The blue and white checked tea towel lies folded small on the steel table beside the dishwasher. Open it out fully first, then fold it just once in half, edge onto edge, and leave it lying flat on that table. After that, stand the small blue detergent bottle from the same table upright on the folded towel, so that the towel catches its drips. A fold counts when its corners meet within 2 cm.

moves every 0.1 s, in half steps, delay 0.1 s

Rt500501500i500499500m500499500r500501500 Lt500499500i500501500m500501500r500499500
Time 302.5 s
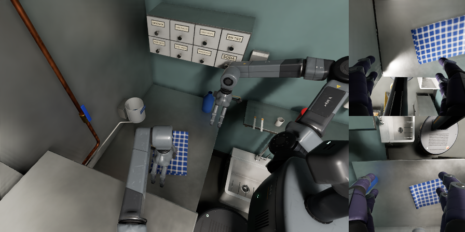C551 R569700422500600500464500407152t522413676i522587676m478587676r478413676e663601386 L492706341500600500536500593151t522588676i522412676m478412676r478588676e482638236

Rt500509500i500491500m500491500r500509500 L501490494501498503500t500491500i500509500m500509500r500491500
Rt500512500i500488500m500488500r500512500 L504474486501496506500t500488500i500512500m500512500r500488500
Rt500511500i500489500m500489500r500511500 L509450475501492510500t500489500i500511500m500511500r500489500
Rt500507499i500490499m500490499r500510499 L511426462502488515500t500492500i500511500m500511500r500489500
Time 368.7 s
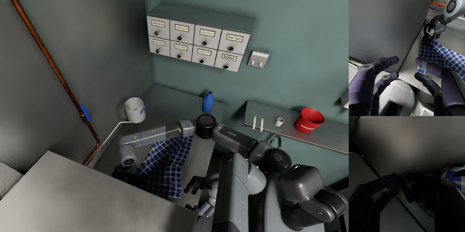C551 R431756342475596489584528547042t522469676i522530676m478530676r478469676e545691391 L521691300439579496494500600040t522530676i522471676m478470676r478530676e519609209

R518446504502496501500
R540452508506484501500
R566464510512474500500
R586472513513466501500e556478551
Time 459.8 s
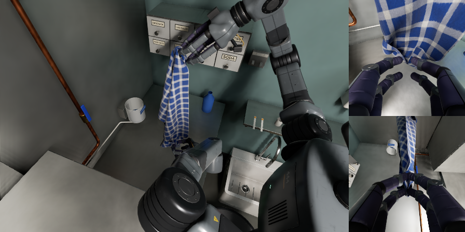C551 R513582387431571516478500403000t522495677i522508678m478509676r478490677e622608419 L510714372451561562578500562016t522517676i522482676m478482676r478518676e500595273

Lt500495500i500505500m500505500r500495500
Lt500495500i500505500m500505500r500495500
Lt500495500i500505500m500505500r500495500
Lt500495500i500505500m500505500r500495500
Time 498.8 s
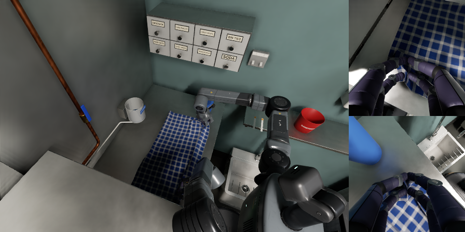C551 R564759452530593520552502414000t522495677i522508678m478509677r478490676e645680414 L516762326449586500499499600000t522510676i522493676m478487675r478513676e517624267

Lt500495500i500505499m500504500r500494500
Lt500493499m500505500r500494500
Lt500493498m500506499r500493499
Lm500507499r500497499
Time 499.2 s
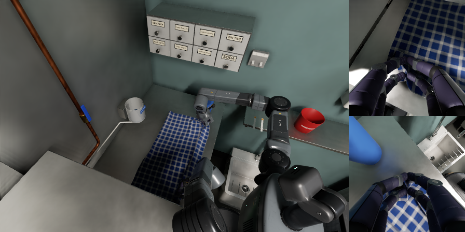C551 R564759452530593520552502414000t522495677i522508678m478509677r478490676e645680414 L516762327449586500499499600000t522508678i522493678m478489677r478511677e517624266

Lm500504499
Lt500490496i500514494m500511495r500487495
Lt500482491i500526486m500522488r500475488
Lt500475486i500537478m500533481r500464480
Lt500473485i500539476m500535479r500462478
Lt500474485i500539476
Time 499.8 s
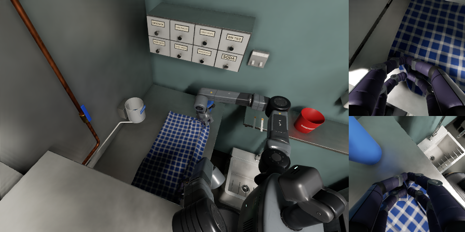C551 R564759452530593520552502414000t522495677i522508678m478509677r478490676e645680414 L516762326449586500499499600000t522505677i522493678m478491676r478511677e517624266

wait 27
R497484498502500501500 L496486495498498503500
R491466495505498503500 L491464492498498508500
R487444490510496506500 L486430489496496514500
R484426488515496507500t500524486i500463478m500467481r500533481 L485406486494496517500
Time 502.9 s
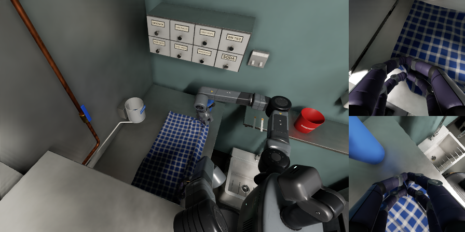C551 R562754452528593522552505415000t522495677i522508678m478509677r478490676e646680414 L514756325445584499498500600000t522505677i522493678m478491676r478511677e518622265

R481416488516496508500t500518491i500471485m500475488r500524488 L481396486493496519500
R477416491515496509500t500515493i500476488m500480490r500520491 L473396490494496517500e532456456
R468418499514494511500t500518491i500472485m500476488r500523488 L461400499498496515500
R460420508516494512500t500520489i500469483m500473486r500527486 L451404507500498512500
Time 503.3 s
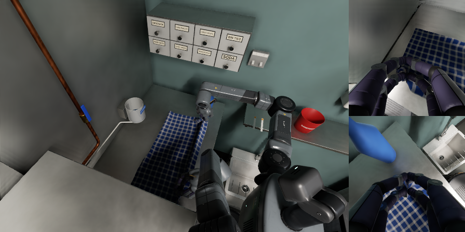C551 R557736450520592534554519418000t522495677i522508678m478509677r478490677e649678413 L509733323435576494495503600000t522505677i522493678m478491676r478511677e524612255

R455422512517494515500t500523488i500466481m500470484r500530484 L442408514499500509500
R451420515516494517500t500525486i500463478m500467481r500533481 L437410515500500507500
R450422516516494517500t500527484i500460475m500464478r500536478 L434410516502500508500
R451422519517494515500 L435410518502502508500
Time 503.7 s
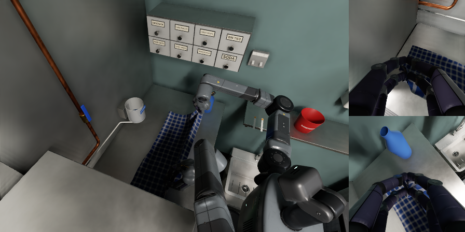C551 R545716453505588546555536425000t522495677i522508678m478509677r478490677e645678414 L494709327430571495494501600000t522505677i522493678m478491676r478511677e525607241

R451422519517494515500 L435410518502502508500e479504461
R449424518516494517500r500536479 L436410517502502508500e478508467
R448424520517494518500 L434412516502502508500e491502473
R451424519517494518500 L433412517502502508500e500498481
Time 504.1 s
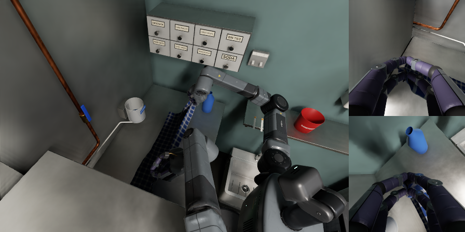C551 R534700456494584555553549431000t522495677i522508678m478509676r478490677e640678416 L482692331427569497495499600000t522505677i522493678m478491676r478511677e522607235

R451424522517494518500 L435412518503502507500e501498487
R446424523516494517500 L434412520505502508500
R437428522513494517500 L429418524506502506500
R428432526513494517500e453488508 L422424527508504502500
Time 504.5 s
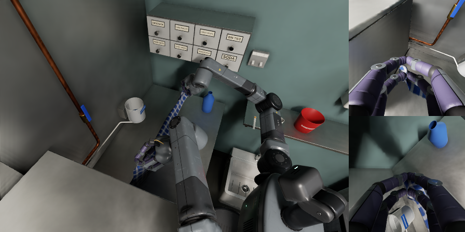C551 R522683461481575563549563439000t522495677i522508678m478509676r478490677e633677418 L467672335424565500496496600000t522505677i522493678m478491676r478510677e522607231

R421434529512494519500e448482508 L418428530509504501500
R420434531512494519500e446484507 L417430528509504501500
R422440532510494518500e445490506 L418434530509506501500
R425446531508494517500 L423440530508504502500
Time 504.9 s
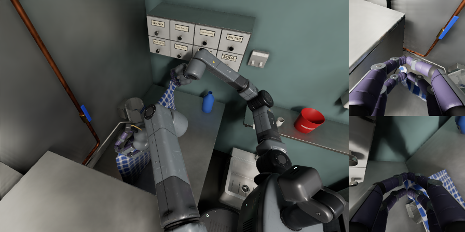C551 R504668468469567567542573446000t522495677i522508678m478509676r478490677e621674420 L448656341425565506499490600000t522505677i522493678m478491676r478510677e518610233

R430464530507494516500 L428460529508502502500
R436484528508496514500 L434480527
R439498526505496510500 L438494525
R444504522504496509500 L445500525501502503500
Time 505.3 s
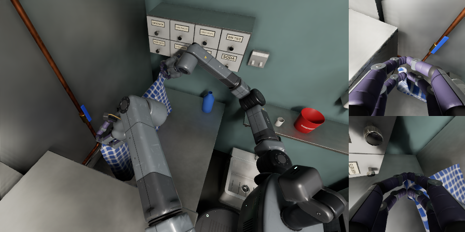C551 R489661474460560569536579451000t522495677i522508678m478509676r478490677e609672421 L433648347425565509500487599000t522505677i522493678m478491676r478510677e513614239

R459504517502498508500 L457502516
R474504512501498506500 L475502510
R488500504 L489498503
hold
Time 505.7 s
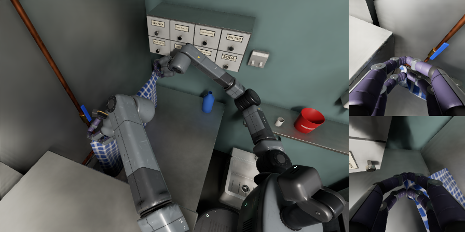C551 R480662478456558568533581452000t522495677i522508678m478509676r478490677e603672420 L424649351424564510501487599000t522505677i522493678m478491676r478510677e510619245

R503498499502500501500
hold
hold
hold
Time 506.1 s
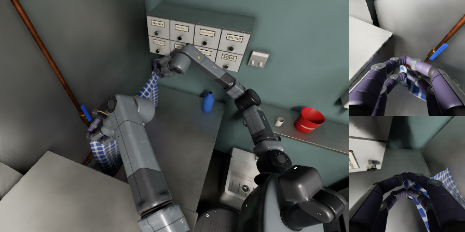C551 R480662478456558569533582453000t522495677i522508678m478509676r478490677e603673420 L424648351424564510501486599000t522505677i522493678m478491676r478510677e510619245

hold
hold
hold
hold
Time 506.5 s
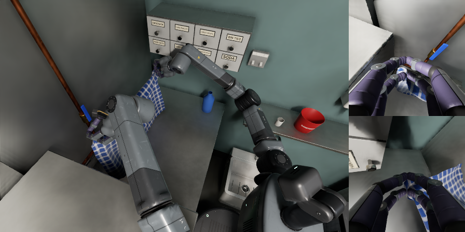C551 R480662478456558569533582453000t522495677i522508678m478509676r478490677e603673420 L424648351424564510501486599000t522505677i522493678m478491676r478510677e510619245

L500500500
hold
hold
hold
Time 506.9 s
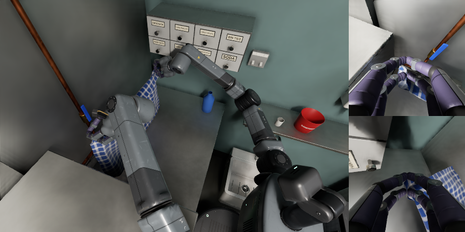C551 R480662478456558569533582453000t522495677i522508678m478509676r478490677e603673420 L424649351424564510501486599000t522505677i522493678m478491676r478510677e510619245

hold
hold
hold
hold
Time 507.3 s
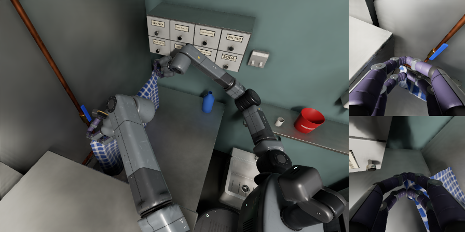C551 R480662478456558569533582453000t522495677i522508678m478509676r478490677e603673420 L424649351424564510501486599000t522505677i522493678m478491676r478510677e510619245

R501518498496498502500 L503518499498498503500
R506538499492498502500 L508538498496496507500
R519560495488498497500 L522560495494494510500e513488501
R532572489486498492500 L540576489492494509500e517484499
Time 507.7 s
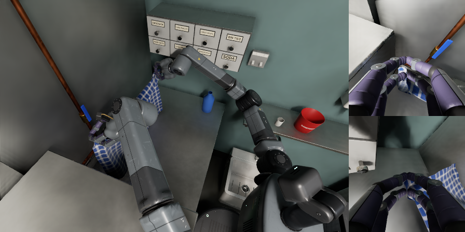C551 R481668477455560566533580450000t522495677i522508678m478509676r478490677e605674421 L425654350422562507500488599000t522505677i522493678m478491676r478510677e510619245

R547574482488502488500 L555580482492496505500e514486492
R558570475492504486500 L565578474494496499500e512486488
R560566471493504484500 L566578470495496497500
R559566473492504483500 L567578471492496498500
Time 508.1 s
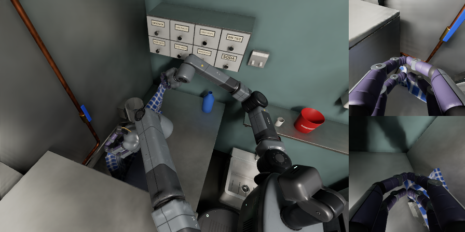C551 R492684473462569562539573444000t522495677i522508678m478509676r478490677e614677421 L438672346420560501497494600000t522505677i522493678m478491676r478510677e514615244

R560568476491506480500 L568580474492496498500
R560570478491506480500 L569580476493496496500
R560570476492504483500 L567580475493496496500
R559568473492504483500 L567578475492496498500
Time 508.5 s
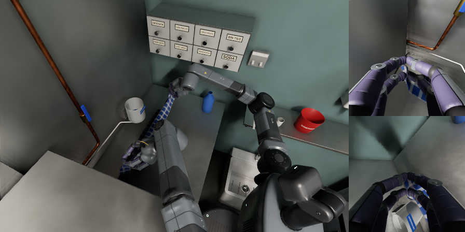C551 R506700468474576559546564438000t522495677i522508678m478509676r478490677e624679420 L453690340421561496494499600000t522505677i522493678m478491676r478510677e516614243

R559566473493506481500 L568578474493496496500e511498523
R560566476491506480500 L568578474496496495500
R561566477487506480500 L569576472496498495500
R562564475484508481500 L573572470498500492500
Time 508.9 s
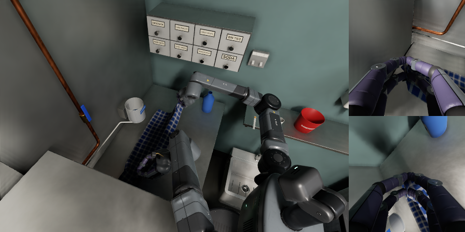C551 R520716462487582555552553433000t522495677i522508678m478509676r478490677e632679418 L468708334422562492492503600000t522505677i522493678m478491676r478510677e518613248

R562564472482508480500 L573570470499502490500
R562560475482508480500 L574570468499502490500
R562560475482508480500 L574572468499502490500
R564562476482508480500 L573570470500502488500e498508518
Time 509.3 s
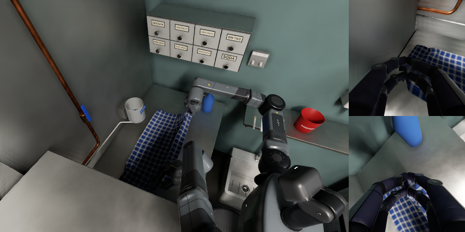C551 R535730456503589545554536424000t522495677i522508678m478509676r478490677e637679417 L485724328426567493494504600000t522505677i522493678m478491676r478510677e517615250

R564564476482508480500 L573570470500502488500e501510522
R562562475482508480500 L573570470499502490500
R558560475484508481500 L570568470499502490500
R553558479484506483500 L562564472499502490500
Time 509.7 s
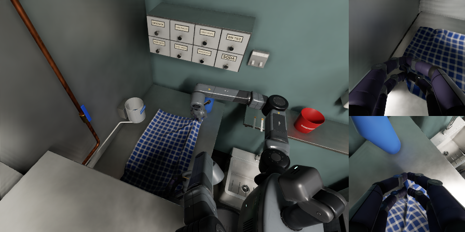C551 R549744450520593532554517417000t522495677i522508678m478509676r478490677e641679416 L502740321431572494496504600000t522505677i522493678m478491676r478510677e517617255

R543550484487504487500 L549558478501502491500
R532544489489504491500 L536550484504500490500
R524538491491502495500 L529546487504500490500
R520536491492502498500 L523542489502502492500
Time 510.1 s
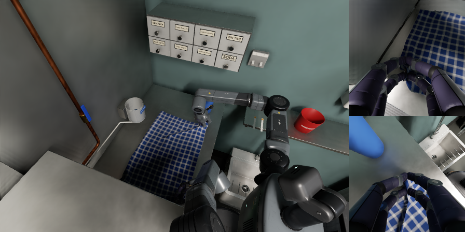C551 R559756447529593523552505415000t522495677i522508678m478509676r478490677e643679415 L512753317436576496497503600000t522505677i522493678m478491676r478510677e516622262

R516526493 L518532490501502494500
R512516496498500499500 L511520493
R506508499498500499500 L507510497501500498500
hold
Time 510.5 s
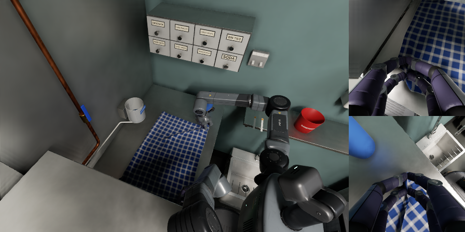C551 R562761446530593520552502414000t522495677i522508678m478509676r478490677e645679414 L515759316438579497498502600000t522505677i522493678m478491676r478510677e515625265

hold
L501500498
L501500498
hold
hold
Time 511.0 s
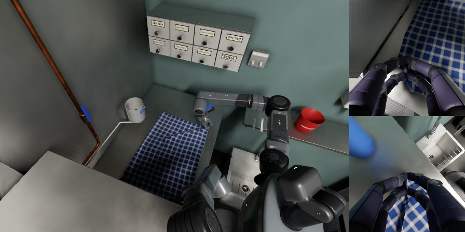C551 R562761446530593519551501414000t522495677i522508678m478509676r478490677e644679414 L516759315438579498498501600000t522505677i522493678m478491676r478510677e514625265

hold
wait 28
R504502500e504506500
R510506504498500499500 Le504498500
R511506505
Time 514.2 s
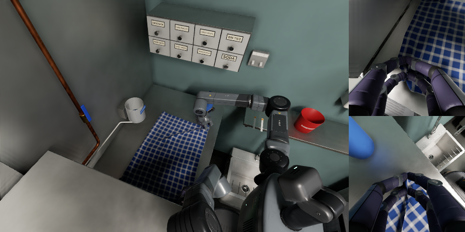C551 R563762446530593519551501414000t522495677i522508678m478509676r478490677e645679414 L516760315439579498498501600000t522505677i522493678m478491676r478510677e515625265

R511506505m500465479
R508504502
hold
hold
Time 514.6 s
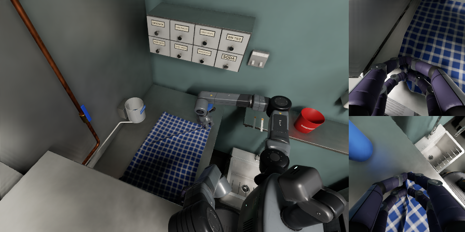C551 R564762447530593519551500414000t522495677i522508678m478509676r478490677e646679414 L516759315438579498498501600000t522505677i522493678m478491676r478510677e515625265

hold
Rt500525485i500461476m500466480r500534479
Rt500513491i500476485m500479488r500521487
Rt500490498i500503495m500504497r500497496
Rt500481499i500521498m500520500r500482499
Rt500484500i500522500m500523501r500479501
Rt500484501i500518502
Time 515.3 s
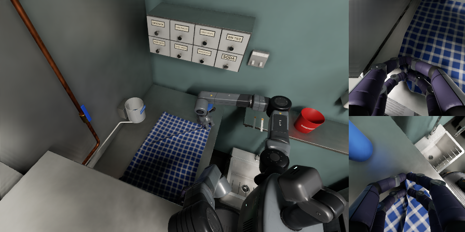C551 R564762447531593519551500414006t522486675i522511674m478513674r478486674e646679414 L516759315438579498498501600000t522505677i522493678m478491676r478510677e515625265

Rm500507501r500493501
Rr500499500
hold
hold
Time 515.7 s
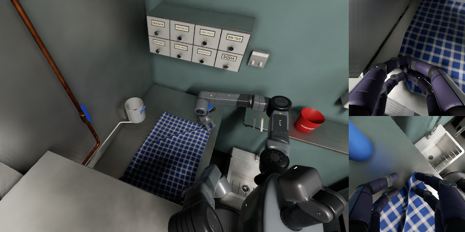C551 R564762447531593519551500414040t522470676i522529676m478530676r478470676e646679414 L516759315438579498498501600000t522505677i522493678m478491676r478510677e515625265

hold
R501486498501508506500
R505474496504518512500
R509468494506530520500
R510470492508542526500e545494476
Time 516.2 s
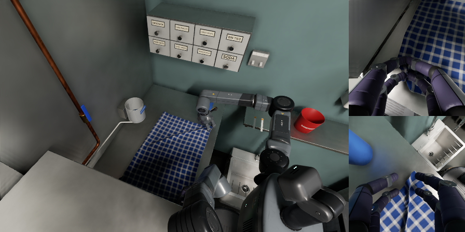C551 R565759446526595518543505410040t522470676i522529676m478530676r478470676e649678413 L515760316439579498498502600000t522505677i522493678m478491676r478510677e515625265

R511482493505550529500e547500473
R511498493504552531500e550492468
R511504493503554530500e549492467
R512502491503554530500
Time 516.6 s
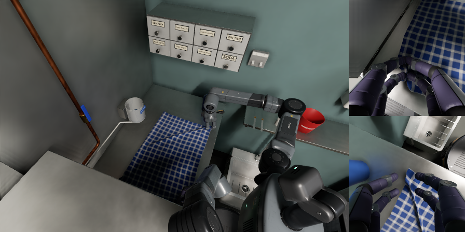C551 R567756445509599515497515401040t522470676i522529676m478530676r478470676e662676405 L516760316439579498498502600000t522505677i522493678m478491676r478510677e515625265

R512500491504552531500
R512500491504552531500
R512502491504552531500e550504453
R511504490503552530500
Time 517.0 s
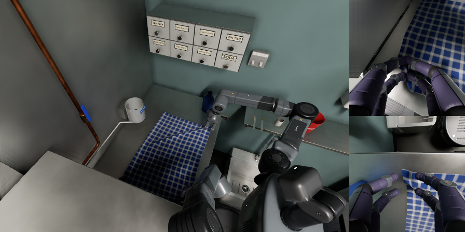C551 R569757443492598518455512412040t522470676i522529676m478530676r478470676e673675395 L516759315439579498498501600000t522505677i522493678m478491676r478510677e515625265

R511502490503552530500
R511502490504548528500
R507502493504536521500
R505500496502524513500e518506478
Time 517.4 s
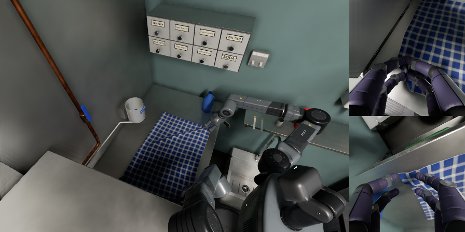C551 R571757441480595525426502433040t522470676i522529676m478530676r478470676e681675386 L516759315438579498498501600000t522505677i522493678m478491676r478510677e515625265

R504500498500512507500
hold
hold
hold
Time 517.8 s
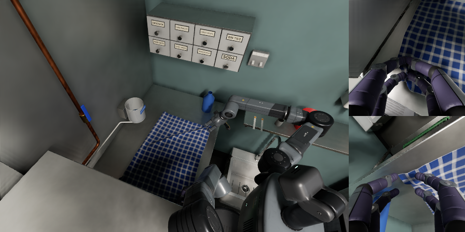C551 R571757441478594527422499437040t522470676i522529676m478530676r478470676e683676384 L516760316438579498498502600000t522505677i522493678m478491676r478510677e515624266

hold
hold
hold
hold
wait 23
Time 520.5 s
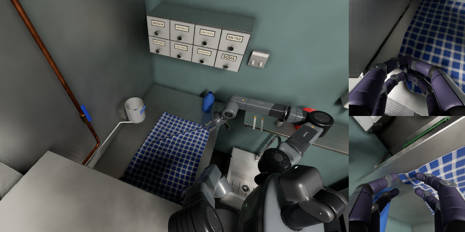C551 R571757441478594527422500437040t522470676i522529676m478530676r478470676e682676384 L516759315438579498498501600000t522505677i522493678m478491676r478510677e515624266

hold
hold
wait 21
R492498502503500502500t500502500i500497499m500496499r500503499
R481498505509500505500t500507498i500490497m500489497r500510497
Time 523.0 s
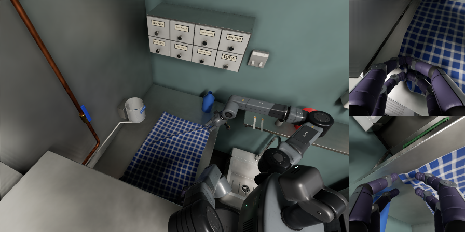C551 R571757441478593528422500437039t522471676i522529676m478529676r478471676e682676385 L516759315438579498498501600000t522505677i522493678m478491676r478510677e515624266

R472498507511500509500t500502499i500496499m500495499r500504499
R470498507514500511500t500507498i500490498m500490497r500510498
R478504505511500509500t500498502i500505502m500505502r500496502
R487512502507500504500
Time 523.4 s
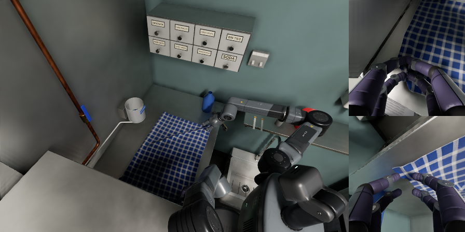C551 R565757443471589535422500437025t522477675i522521674m478521674r478479674e682677385 L516759315438579498498501600000t522505677i522493678m478491676r478510677e515624266

R494518501503500502500m500507502
R500520500t500498500e500508500
R503518499
R500512500
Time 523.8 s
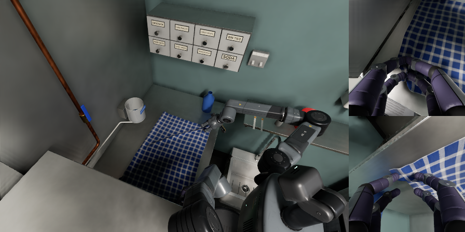C551 R564761443471588536422500437036t522473676i522527676m478527676r478473676e681677386 L516760315439579498498502600000t522505677i522493678m478491676r478510677e515625265

R500506500
hold
hold
hold
hold
Ri500501500
hold
hold
hold
hold
hold
hold
Ri500501501
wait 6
Ri500502501
hold
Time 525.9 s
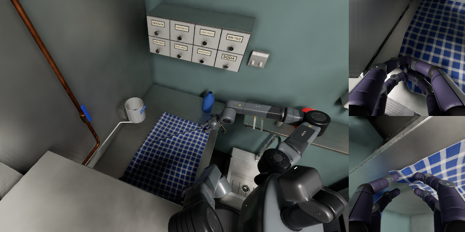C551 R564762443470588536422500437036t522472676i522528676m478528676r478473676e681677386 L516759315438579498498501600000t522505677i522493678m478491676r478510677e515625265

hold
hold
Ri500502500
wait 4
Ri500502501
hold
hold
hold
Rt500504500i500497501m500495500r500504500
Rt500505500i500496500r500505500
Rt500505500i500495500m500495500r500505500
Rt500505500i500494500m500495500r500505500
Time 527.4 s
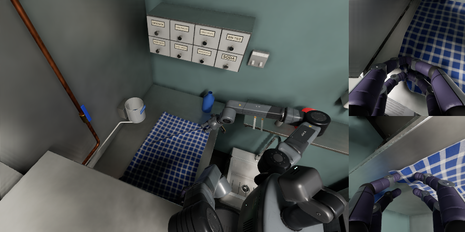C551 R564762443470588536422500437030t522476676i522526676m478524676r478476676e681677386 L516759315438579498498501600000t522505677i522493678m478491676r478510677e515625265

Rt500505500m500495500r500505500
Rt500505500i500495500m500495500r500505500
Rt500505500i500494500m500495500r500505500
Rt500505500i500494500m500495500r500505500
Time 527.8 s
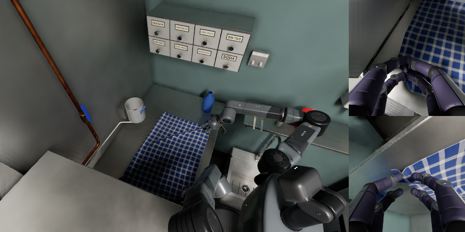C551 R564762443470588536422500437018t522483676i522520676m478517676r478483676e681677386 L516759315438579498498501600000t522505677i522493678m478491676r478510677e515625265

Rt500505500i500494500m500495500r500505500
Rt500505500i500494500m500494500r500505500
Rt500505500i500494500m500494500r500505500
Rt500505500i500494500m500494500r500505500
